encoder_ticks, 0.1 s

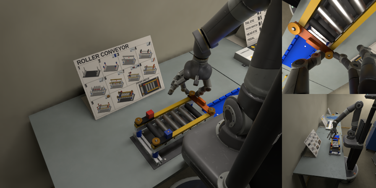R joints 20 -5 8 146 -10 41 -64, 357 -67 949, 7 -3 -100, 76 65 4, 23, tips 0 -24 175, 30 95 176, 0 22 178, -30 94 176. Torso joints 730. Base. Camera -180 523 1635, 64 -38 -67, -52 -85 -1
2277,1988,2137,3709,1931,2510,1323,23,0,-24,175,30,95,176,0,22,178,-30,94,176,730,0,0,2048

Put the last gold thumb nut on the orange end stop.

2277,1986,2137,3711,1930,2511,1324,9,0,-18,173,30,95,176,0,11,174,-30,94,176,730,0,0,2048
